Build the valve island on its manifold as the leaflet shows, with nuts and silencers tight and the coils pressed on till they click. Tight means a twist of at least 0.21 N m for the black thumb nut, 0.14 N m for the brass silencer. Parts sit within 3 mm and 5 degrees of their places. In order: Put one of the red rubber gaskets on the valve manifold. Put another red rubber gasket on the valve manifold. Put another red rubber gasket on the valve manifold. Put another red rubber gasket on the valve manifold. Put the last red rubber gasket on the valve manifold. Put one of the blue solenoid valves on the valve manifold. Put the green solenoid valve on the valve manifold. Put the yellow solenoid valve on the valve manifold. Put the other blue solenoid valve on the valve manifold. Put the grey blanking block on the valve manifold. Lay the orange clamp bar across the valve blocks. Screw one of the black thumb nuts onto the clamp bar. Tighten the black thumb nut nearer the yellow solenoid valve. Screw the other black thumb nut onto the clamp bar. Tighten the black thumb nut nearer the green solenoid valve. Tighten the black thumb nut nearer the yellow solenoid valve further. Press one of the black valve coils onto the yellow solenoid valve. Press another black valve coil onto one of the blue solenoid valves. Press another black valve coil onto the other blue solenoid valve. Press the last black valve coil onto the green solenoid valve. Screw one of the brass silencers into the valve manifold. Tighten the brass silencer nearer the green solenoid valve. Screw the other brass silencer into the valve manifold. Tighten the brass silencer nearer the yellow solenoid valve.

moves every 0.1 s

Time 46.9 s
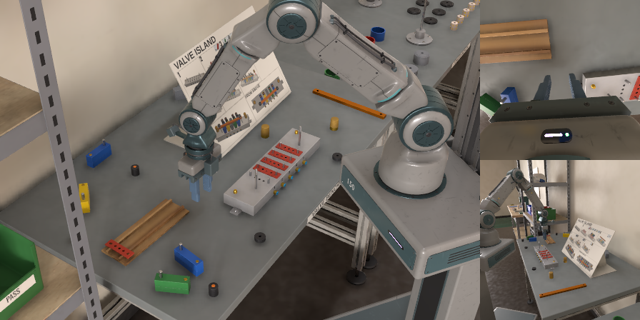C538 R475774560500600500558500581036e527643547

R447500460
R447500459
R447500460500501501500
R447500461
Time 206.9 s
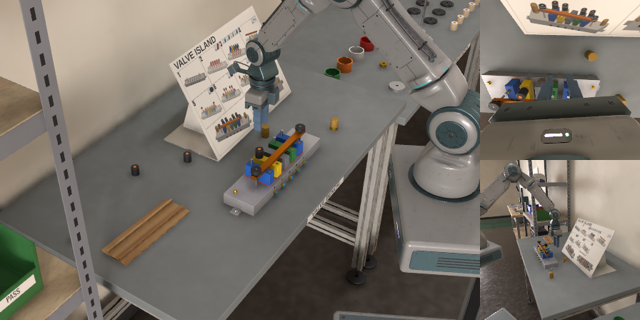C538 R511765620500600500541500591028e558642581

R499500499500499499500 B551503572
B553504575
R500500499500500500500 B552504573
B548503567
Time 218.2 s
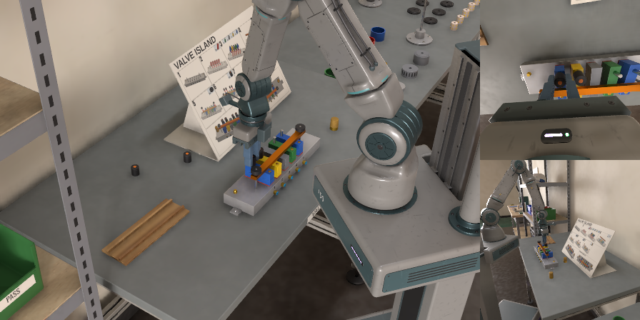C538 R509769589500600500555500583023e531629563

hold
R500500501
hold
R500500500
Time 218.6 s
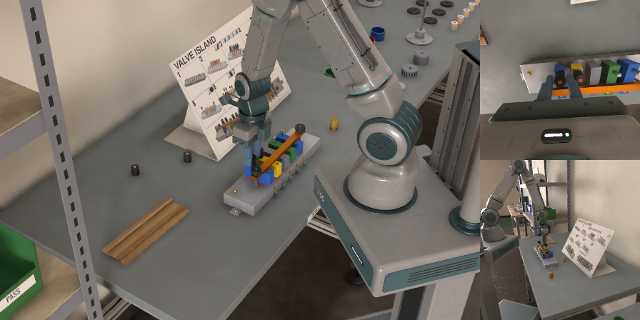C538 R509769589500600500555500583028e531629562

hold
hold
hold
R500491500e504495493
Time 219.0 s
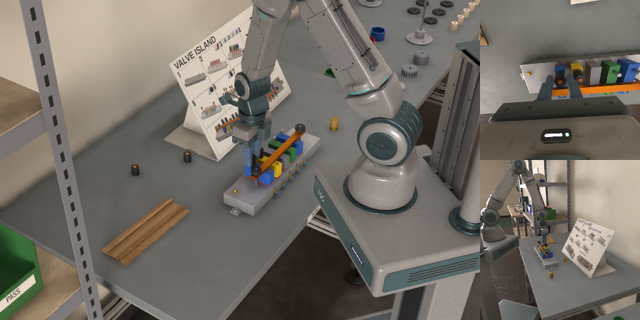C538 R509768589501600500555500583028e531629562

R498483500499498500500e508491487
R493483499499490498500e505494488
R486488499498481496513e497500492
R477494500497470493500
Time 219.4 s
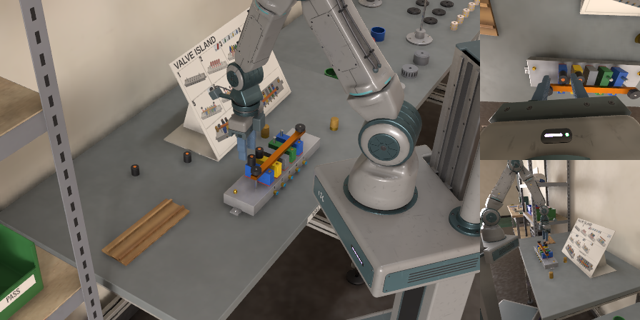C538 R505762589505600498538500593041e532626557

R471498501497461490500
R465501505499457489500
R461504510501457489500
R458507518502463491500
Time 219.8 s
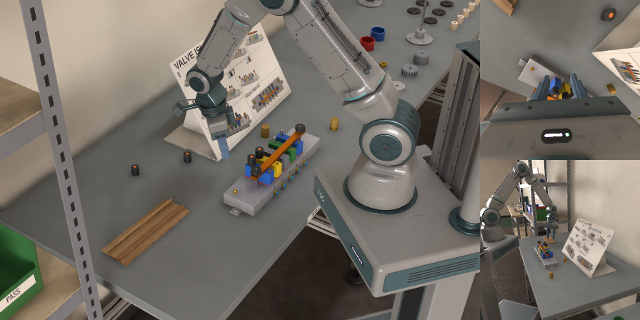C538 R489763592520598505476500597041e521634556

R457511526502472493500
R459515535501483496500
R461518540501492499500
R466520540
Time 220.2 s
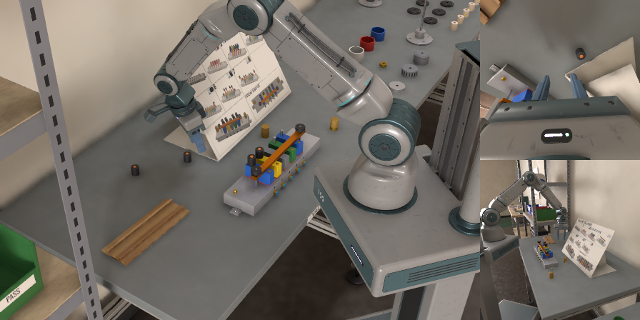C538 R472769607524596511455501589041e510648563

R471521534
R481520522
R492517510
R498511503
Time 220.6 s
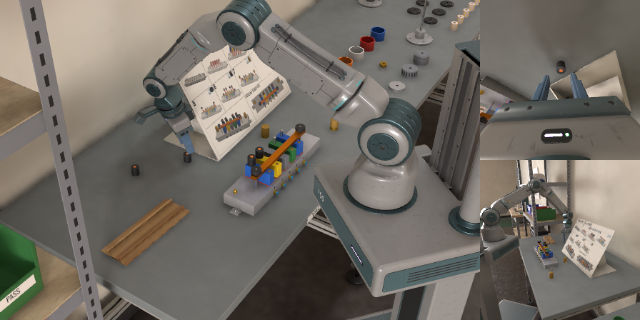C538 R465777615524597511455501589041e504660570

R499505501
R500502500
R501501500500500500500
hold
R500500500
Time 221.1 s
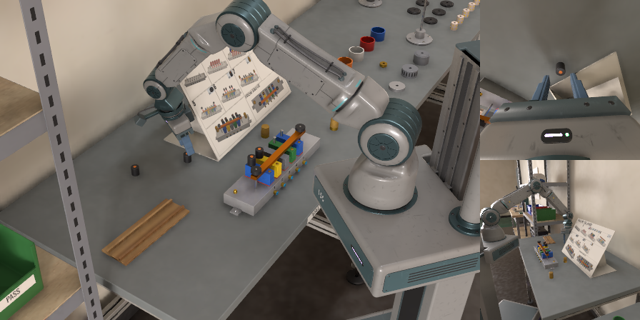C538 R465778615523597511455500590041e503661570

hold
hold
R499505501
R498511501
R499517501
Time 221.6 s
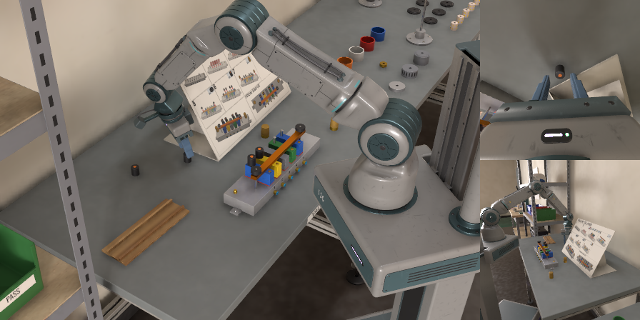C538 R465781615523597511455500590041e503663571

R500519501
R500514500
hold
R500501500
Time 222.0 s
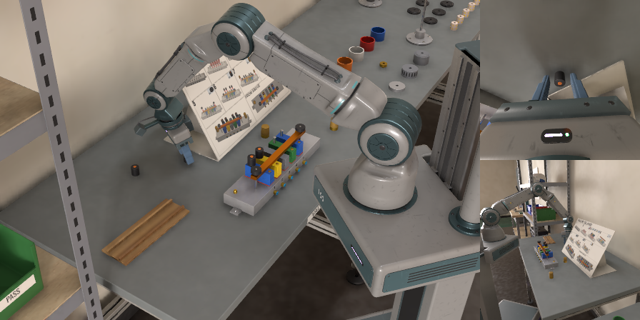C538 R465786615523597511455500590041e501667572

R501500500500500500460
hold
hold
hold
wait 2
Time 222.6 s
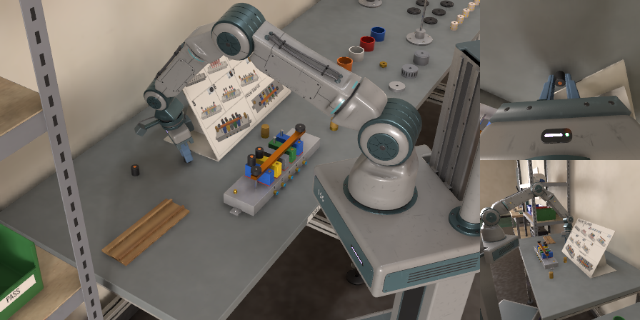C538 R465786615523597511455500590021e501667572

R502489497
R506477493
R514467483
R524464473
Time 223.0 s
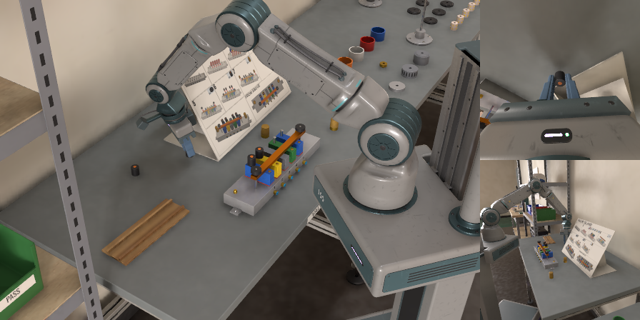C538 R468778612523597511455500590021e504658568

R530462466500501500500
R535463466500504500500
R540466473500511499500
R544470482499520499500
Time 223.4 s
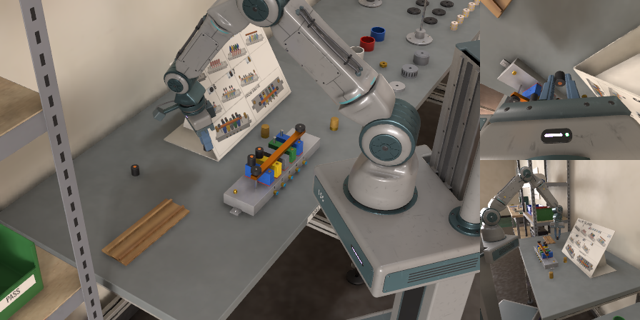C538 R482762599523597510462499593021e516639558

R547477496499531499500
R549484508499540499500
R547491519499544499500
R543496525500546500500
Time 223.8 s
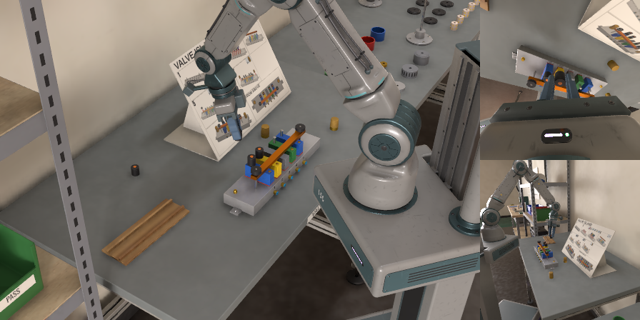C538 R502755601525597496515500599021e526631560

R541500528500547500500
R540500529500547500500
R539500529500546500500
R537501528500544500500
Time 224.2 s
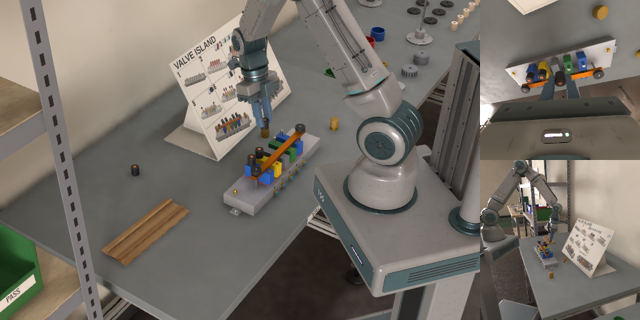C538 R520755613517597481575500566021e531632570

R530505524500536500500
R522509519500527500500
R513512511500515500500
R505512504500506500500
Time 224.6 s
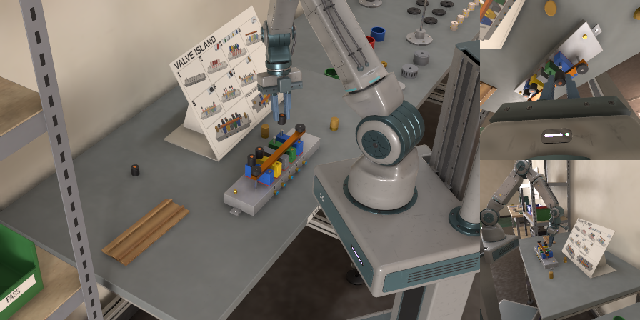C538 R530758621508597475595500530021e534635578

R501509500
R499505499
R499502500
R500501500
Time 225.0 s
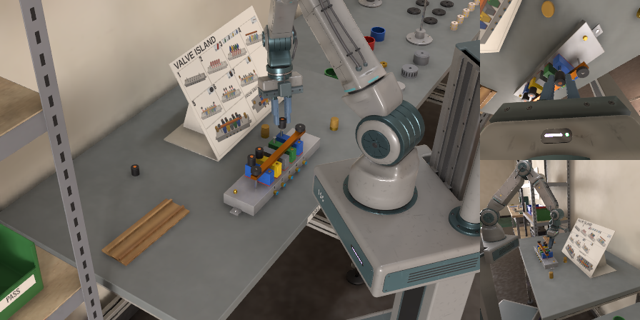C538 R530761621507597475596500529021e533636580

hold
hold
R500500500
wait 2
R500503500
R500505500
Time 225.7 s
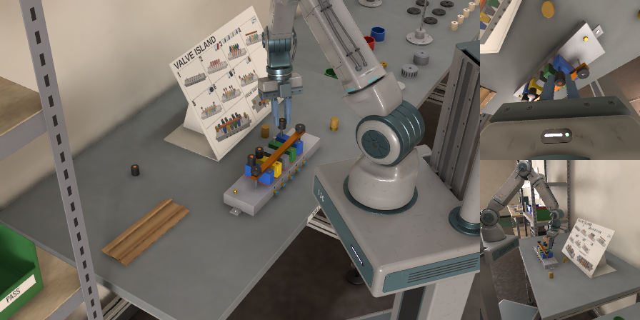C538 R530762621507597475596500529021e532637580

R500507500
R501508500
R501509500
R500509500
